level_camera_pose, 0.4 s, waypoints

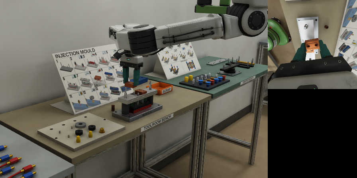R -6 416 1451, -1 100 0, -83 -1 56, 46. Base. Camera 570, 1 30 96, 100 -2 0
R499604613499600500417499556046 B500500500

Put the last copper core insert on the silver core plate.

R505608612500600500425500566035
